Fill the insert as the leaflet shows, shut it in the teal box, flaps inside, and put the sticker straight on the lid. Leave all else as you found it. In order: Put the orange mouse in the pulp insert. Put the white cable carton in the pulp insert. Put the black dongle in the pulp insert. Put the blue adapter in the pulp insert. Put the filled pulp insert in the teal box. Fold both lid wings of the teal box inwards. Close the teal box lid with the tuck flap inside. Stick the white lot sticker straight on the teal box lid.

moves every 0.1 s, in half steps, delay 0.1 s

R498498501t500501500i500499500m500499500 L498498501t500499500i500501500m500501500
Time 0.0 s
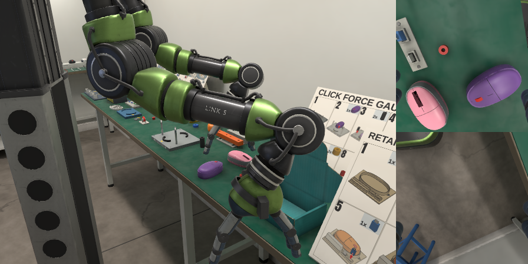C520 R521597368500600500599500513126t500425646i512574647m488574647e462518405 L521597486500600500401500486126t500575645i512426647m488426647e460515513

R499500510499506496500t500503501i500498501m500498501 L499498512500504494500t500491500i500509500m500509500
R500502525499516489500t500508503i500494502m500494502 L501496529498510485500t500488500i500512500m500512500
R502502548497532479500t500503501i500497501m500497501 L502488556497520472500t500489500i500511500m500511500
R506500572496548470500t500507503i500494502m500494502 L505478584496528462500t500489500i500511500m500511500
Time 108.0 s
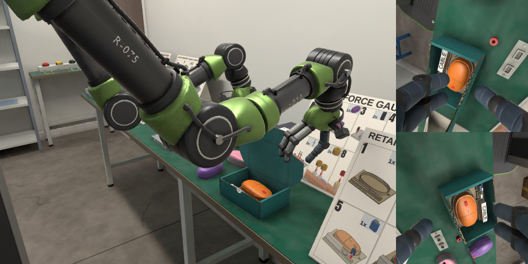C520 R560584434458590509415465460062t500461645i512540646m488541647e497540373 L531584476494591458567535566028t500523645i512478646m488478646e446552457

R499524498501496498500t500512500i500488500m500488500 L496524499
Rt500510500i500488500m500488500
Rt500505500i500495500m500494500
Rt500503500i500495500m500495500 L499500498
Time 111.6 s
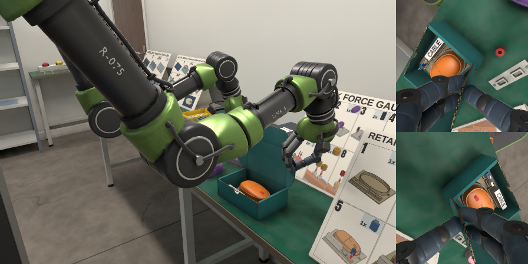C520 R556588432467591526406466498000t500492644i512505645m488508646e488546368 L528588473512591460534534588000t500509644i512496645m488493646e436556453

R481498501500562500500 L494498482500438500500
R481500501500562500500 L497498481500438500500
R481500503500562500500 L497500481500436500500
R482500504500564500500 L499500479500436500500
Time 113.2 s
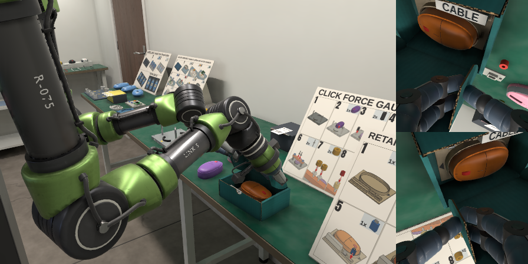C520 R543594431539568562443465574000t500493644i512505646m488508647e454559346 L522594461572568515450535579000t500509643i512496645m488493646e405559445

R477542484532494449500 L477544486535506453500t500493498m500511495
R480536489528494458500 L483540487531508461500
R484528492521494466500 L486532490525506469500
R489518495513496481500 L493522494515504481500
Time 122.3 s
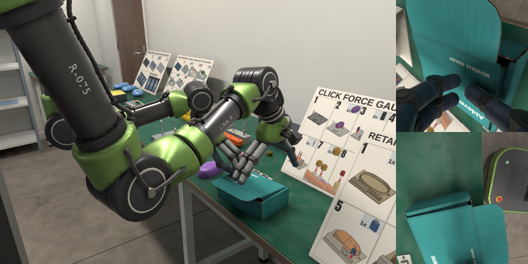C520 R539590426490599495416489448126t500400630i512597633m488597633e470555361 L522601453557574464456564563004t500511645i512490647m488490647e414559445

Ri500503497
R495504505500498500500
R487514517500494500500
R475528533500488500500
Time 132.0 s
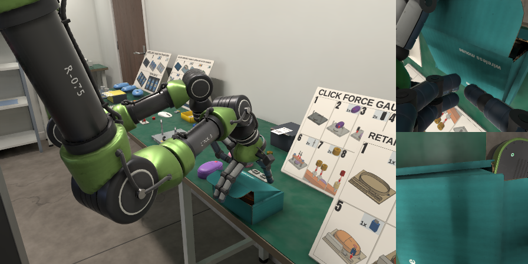C520 R527607436492600495418490444126t500409635i512592635m488591636e465556361 L521593452556574463457564563004t500511646i512490647m488490647e415559445

R505498503t500520508i500484507m500484507 L507498504
R511500505t500512505i500493504m500492504 L511498507
R512502507t500520506i500483506m500483506 L514498510
R514502508t500514504i500487505m500487505 L514500510
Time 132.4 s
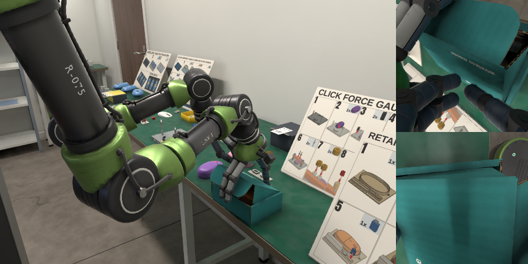C520 R528606437492600496418491444126t500426644i512575644m488575644e465555362 L522593453556574463457564563004t500511646i512490647m488490647e416559445

R514500508t500508502i500490503m500491503 L514500510
R514500508t500502500i500498500 L514500510
R514496510t500499499m500500499 L512498507
Ri500501499m500501499 L509498505
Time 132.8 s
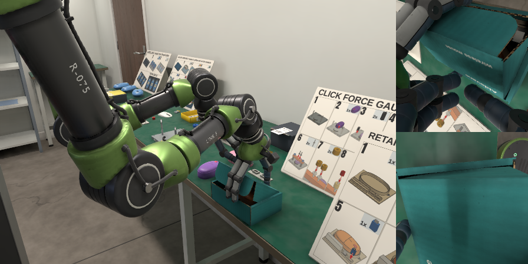C520 R531607439492600495418491444111t500437647i512564648m488564648e467555364 L525593455556574463457564563004t500511646i512490647m488490647e419559446

hold
R500498500t500499500
hold
Ri500501500
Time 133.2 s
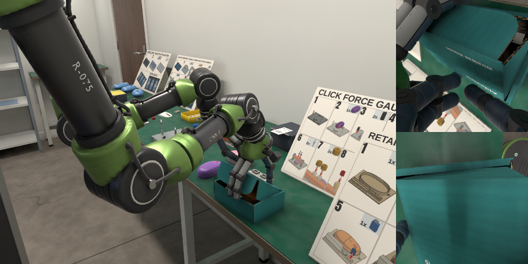C520 R532607440492600495418490444114t500435646i512566647m488566647e468554365 L526593456556574463457564563004t500511646i512490647m488490647e420559446

Ri500500501
hold
Ri500499500
Rt500499500 L495498497
Ri500500499m500501500 L486498490
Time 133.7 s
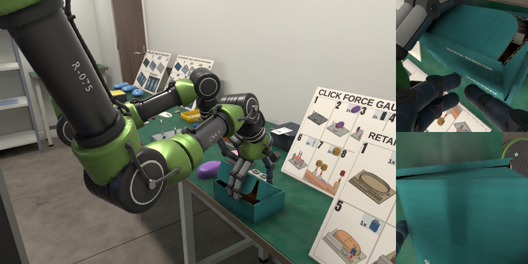C520 R532607440492600495418490444115t500434646i512567647m488566647e468554365 L526593456556574463457564563004t500511646i512490647m488490647e420559446

Rt500498500i500501500 L479498486
R499494498497500503500t500498499m500501500 L476500483500498500500
R499492498497500505500i500501500m500501500 L481500485
R498490499496500507500 L488498491
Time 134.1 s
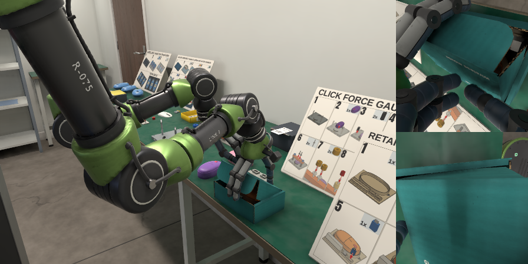C520 R532607440491599495418490444119t500432646i512568646m488568647e469554365 L524593454556574463457564563004t500511646i512490647m488490647e418559446

R498490499496500507500
R498490499495500505500m500499500
Lt500501500
R499494498497500503500t500501501
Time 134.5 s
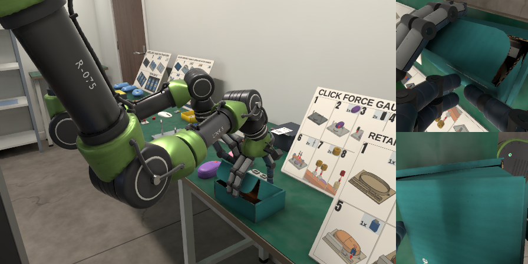C520 R532605440487599493418485444121t500430645i512569646m488569646e470553367 L523593453556574464456564563003t500510646i512490647m488490647e416559445

Ri500499501
Rm500498501
Ri500498501 Lt500502500
Rt500502501
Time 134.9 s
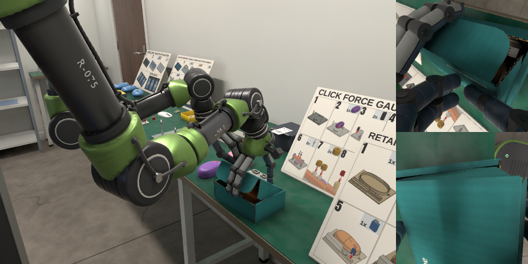C520 R532605439486599491418484444122t500430645i512569647m488569646e471553367 L522593453556574464456564563003t500510645i512490647m488490647e416559445

Rm500497501
R500498500t500505501i500497501m500496501
R502498501t500514503i500490502m500490502 L499500498
R505498503499500502500t500523504i500483504m500483504 Lt500502501
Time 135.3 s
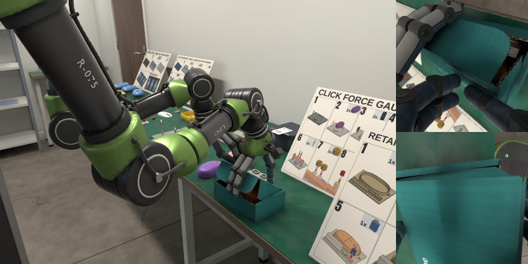C520 R532605439486599491418484444121t500430646i512568647m488568647e471553367 L522593453556574464456564563003t500511645i512490647m488490647e416559445

R507498504t500524503i500482503m500482503
R509498506497500503500t500519501i500484501m500483501 L497500497
Rt500515499i500488500m500487500 L497502497
Rt500516499i500490500m500489500
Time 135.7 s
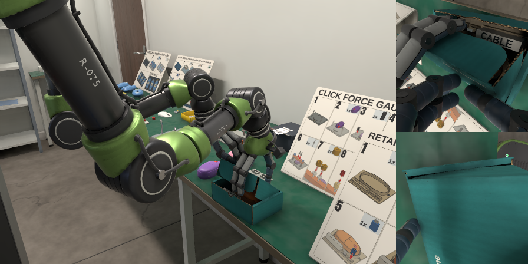C520 R533605440486599491419483444093t500445649i512555650m488555649e472552369 L523593453556574464456564563004t500511645i512490647m488490647e416559445

Rt500514499i500495500m500494500 L495504497
Rt500507500i500502500m500501500 L493504496
Rt500502500i500506500m500505500
Rt500498500i500506500m500505500 Lt500503501
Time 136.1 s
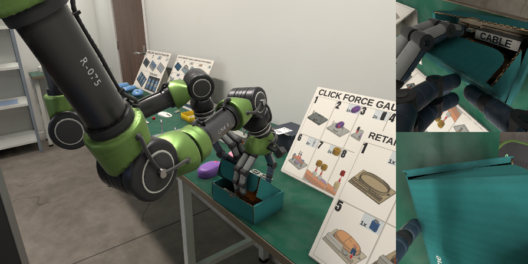C520 R533605440485598491419483444088t500447647i512551648m488552648e473552369 L522593453557574464457564563003t500510645i512490647m488490647e416559445

Rt500495500i500505500m500504500
Rt500494499i500504499m500503499
Rt500498500i500502500m500501500 Lt500503501
Rt500505500i500497500m500495500 L499500498t500503501
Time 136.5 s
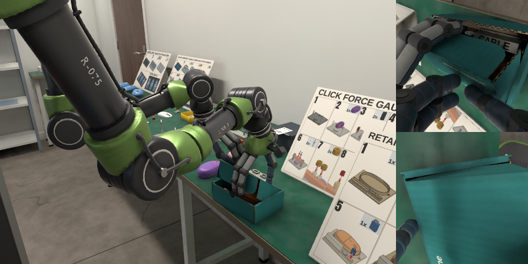C520 R533605441485598490419482444100t500442647i512559648m488560648e473552369 L522593453556574464456564563004t500511645i512490647m488490647e415559445

Rt500514501i500490501m500489502
Rt500516501i500487501m500486502
Rt500513500i500489500m500487500 Lt500502501
Rt500509500i500496500m500493500
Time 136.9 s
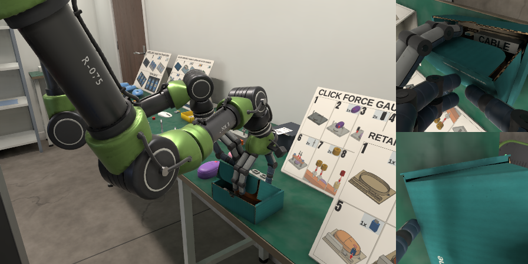C520 R533605441485598490419482445091t500446647i512553648m488555648e473551370 L522593453556574464456564563005t500512646i512490647m488490647e415559445

Rt500505499i500502499m500499499
Rt500502500i500505499m500503500 Lt500501501
Rt500499500i500506499m500504500 L493502494500496500500
Rt500499500m500503500 L483508485500488500500
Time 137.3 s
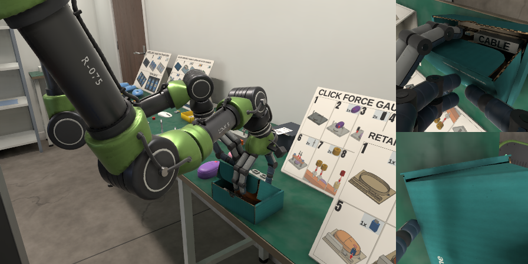C520 R533605441485598490419482445090t500446646i512552648m488553647e473551369 L522593453556574464456564563005t500512646i512490647m488490647e415559445

Rt500498500i500503500 L477514479500486500500
L475520479500488500500
Rt500499500i500501500m500499500 L479524484500494500500
R502498501t500499500 L485524488
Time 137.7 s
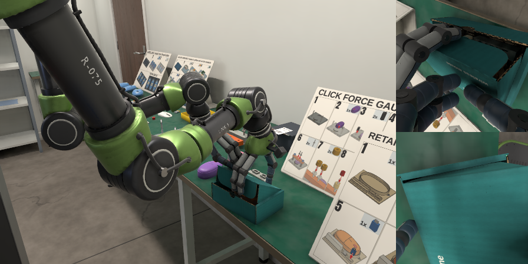C520 R533605441485598490419482445100t500442646i512558647m488560646e473552369 L519595451559574467453564560003t500510646i512490647m488490647e412559445

L490520491
L493512494
Lt500504501
Lt500505501
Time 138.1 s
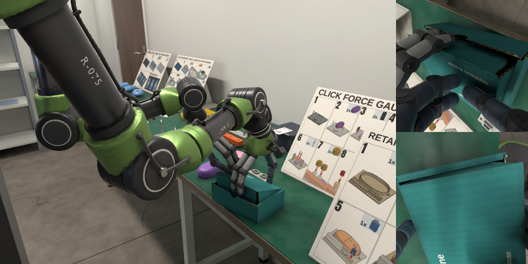C520 R533605440485598490419482444103t500440646i512560647m488562646e473552369 L518597450559574468452564560002t500509645i512490647m488490647e409559444

Ri500499500
Lt500506501
Rm500497501 Lt500511502i500496500m500496500
Rt500501500i500499500m500499500 L495504495500496500500t500515502i500493500m500493500
Rt500499500i500501500m500501500 L494504492500492500500t500516502
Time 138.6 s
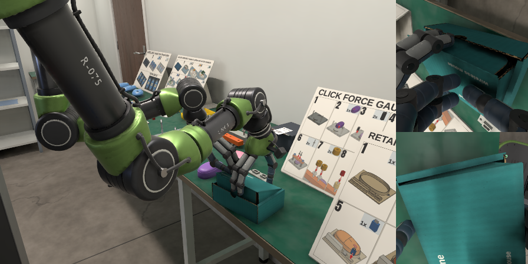C520 R533605440485598490419482444104t500440646i512560647m488562646e473552369 L518598450559574468452564560003t500510644i512489647m488490647e409559444

Rt500498500i500502500m500501500 L497504489t500515502
R502494501t500497500i500502500m500502500 L499504489t500512502
Rt500496500i500503500m500502500 L499508489
Rt500488500i500511500m500510500 L498510491
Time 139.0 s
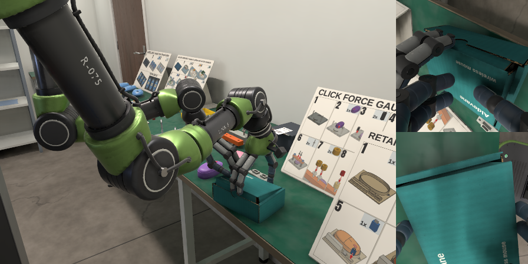C520 R533605441485598490419482444109t500438646i512563646m488566646e473551369 L518598448561574470451564558021t500521645i512484647m488484647e408559444

Rt500488499i500511500 L495514495t500501500
Rt500491499i500508499 L495514495t500499500
L495514497t500498500
L497514497t500497500
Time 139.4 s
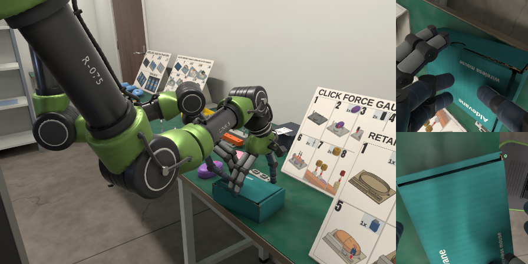C520 R534604441485598490419482445126t500425645i512575646m488576645e473551370 L518600447560574470450564558024t500525646i512483647m488483647e408559444

R499500498 L499512498t500497500
L499508498
Lt500498501
hold
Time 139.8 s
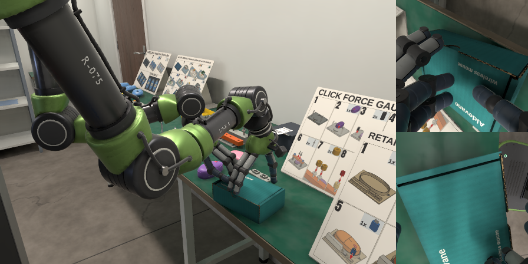C520 R534604441484598490419482445126t500423645i512575646m488576645e473551370 L517602447560574470450564558019t500520645i512483647m488483647e407559444

L501500498
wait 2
L489486503
R498498499 L476470512t500501500
L460450525498496499500t500500499
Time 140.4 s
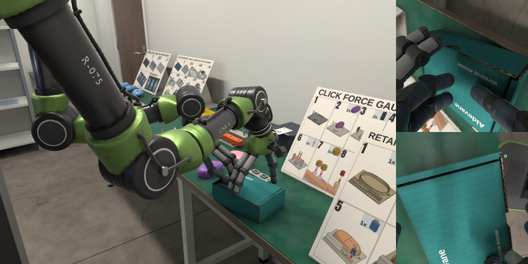C520 R534604441484598490419482445126t500423645i512575646m488576645e473551370 L517602447560574470450564558018t500518646i512483647m488483647e407559444

R496496499502500499500 L456436542499492498500
R487498501507502489500 L482444568496478493500
R477500502513502481500 L519462592493464488500
R467508508520504472500 L552482609489452487500
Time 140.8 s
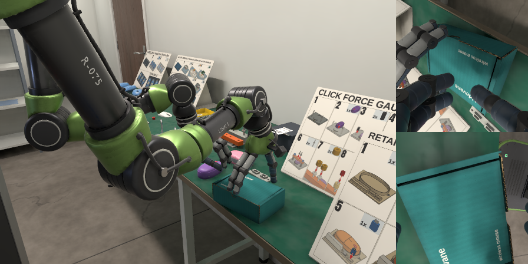C520 R533604441486599491418483445126t500423645i512575646m488576645e472552369 L512593454563573472448566555018t500518645i512483647m488483647e403559443

R464516511523504467500 L570492618490446485500
R473522516520502470500 L578498620490444485500
R489524520516502477500 L580502619490444485500
R508518523510500486500 L583502617490444485500
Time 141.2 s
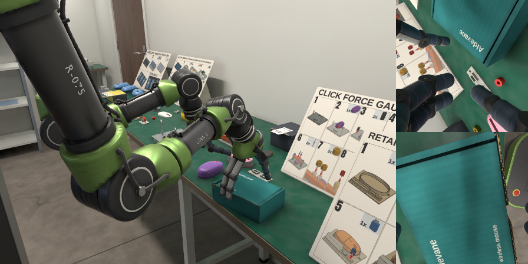C520 R528607443502600502416503446126t500423645i512575646m488576645e464556361 L522591473574566487441573535018t500518645i512483647m488483647e412559444

R521510522 L583502617490444485500
R529502522 L580500619490444483500
R532498521 L580500619490444483500
R532496519 L579500616490444483500
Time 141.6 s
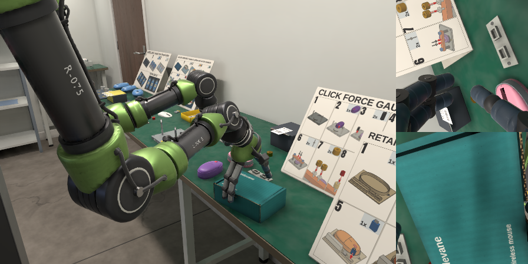C520 R531609447508599506416510446126t500423645i512575646m488577645e464556362 L537592493580559508441580511018t500518645i512483647m488483647e425558450

R527494515m500498501 L577500614490446485500
R514478504 L574502604490448485500
R499460489 L566502594491454487500
R495432480500502500500 L551502572492464490500
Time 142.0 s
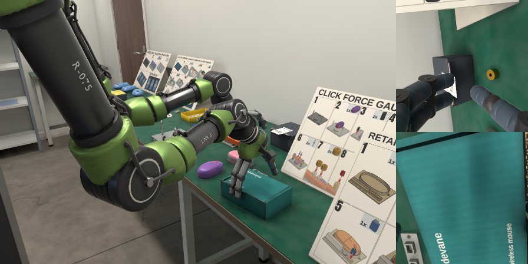C520 R536608450508599506416510446126t500423645i512575646m488576645e467554366 L548592510580553527447584491018t500518645i512483647m488483647e438555458

R500416477499508504500 L536498551496474493500
R512426476498524514500 L519498528497484495500
R525450478500542525500
R530472481499554535500m500501500
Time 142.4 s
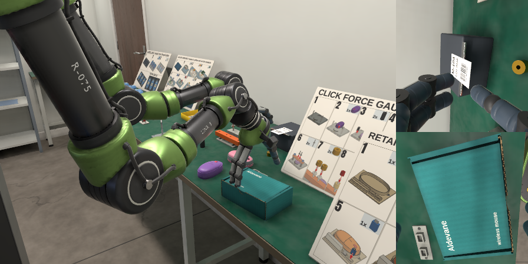C520 R536597447506600506414509450126t500423645i512575646m488575646e467554365 L557592523576550541456587477018t500518645i512483647m488483647e446551463

R531482485498560539500
R522484494500562539500
R513482499498562539500
R499478504498562539500
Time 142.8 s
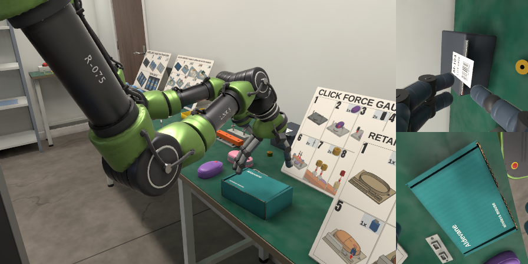C520 R540593444488599507403489480126t500423645i512575646m488576646e475550372 L558593524576550542456587476018t500518645i512483647m488483647e447551463

R485474509498562539500
R467470508498560539500
R455470507497556536500
R451472504496546530500
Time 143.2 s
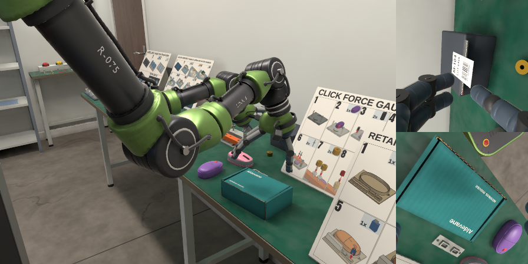C520 R539590446472595513405470510126t500423645i512575646m488576646e482546377 L558593524576550542456587476018t500518645i512483647m488483647e447551463

R456478503498534524500
R471486501
R486492498500510508500
hold
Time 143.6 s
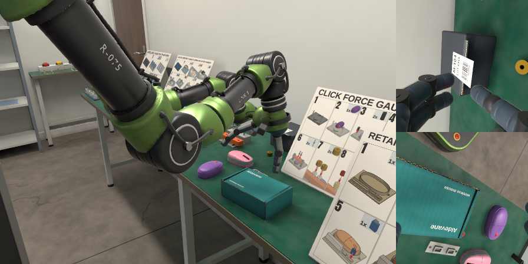C520 R531585447460589521418455535126t500423645i512575646m488576646e483545378 L558593524576550542456587476018t500518645i512483647m488483647e447551463

hold
R499498498
hold
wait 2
L499496496
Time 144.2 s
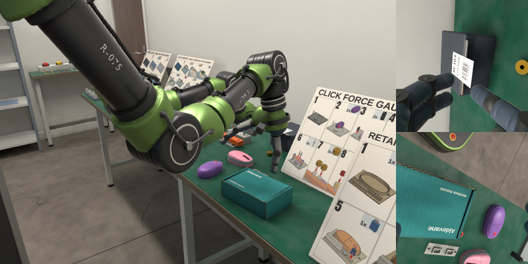C520 R531585447459589522419454536126t500423645i512575646m488576646e483545378 L558593524576550542456587476018t500518645i512483647m488483647e447551463

hold
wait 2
Lt500504500i500496500m500495500
Lt500506500i500494500m500494500
hold
